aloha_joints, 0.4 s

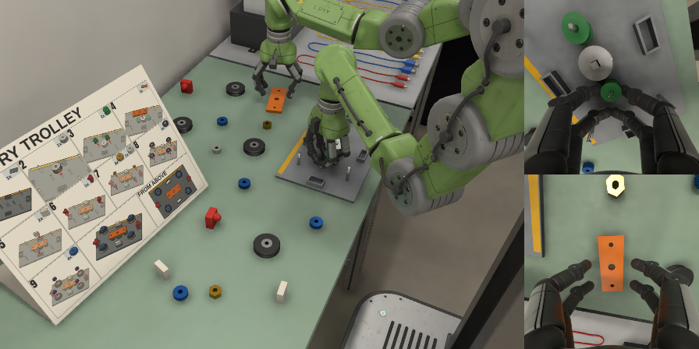R joints 6 20 25 51 140 118 118, 587 -247 41, 0 0 -100, 96 28 0, 55, tips 18 -36 147, 18 36 146, -18 36 146, -18 -36 146. L joints -41 9 0 97 130 134 143, 378 -60 23, 0 -1 -100, -88 47 0, 22, tips 18 18 147, 18 -20 147, -18 -6 143, -18 6 143. Torso joints 815. Base. Camera 139 765 785, 31 -65 -69, -90 -44 0
[-0.712, 0.153, 0.002, 1.697, 2.277, 2.341, 2.494, 0.18, 0.018, 0.018, 0.147, 0.018, -0.020, 0.147, -0.018, -0.006, 0.143, -0.018, 0.006, 0.143, 0.097, 0.346, 0.429, 0.898, 2.448, 2.060, 2.065, 0.44, 0.018, -0.036, 0.147, 0.018, 0.036, 0.146, -0.018, 0.036, 0.146, -0.018, -0.036, 0.146, 0.815, 0.000, 0.000, 0.000]

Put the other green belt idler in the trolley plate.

[-0.710, 0.155, 0.005, 1.696, 2.270, 2.350, 2.490, 0.23, 0.018, 0.022, 0.147, 0.018, -0.023, 0.147, -0.018, -0.010, 0.143, -0.018, 0.011, 0.143, 0.097, 0.384, 0.341, 0.861, 2.517, 1.932, 2.134, 0.28, 0.018, -0.023, 0.147, 0.018, 0.024, 0.146, -0.018, 0.024, 0.146, -0.018, -0.024, 0.146, 0.815, 0.000, 0.000, 0.000]
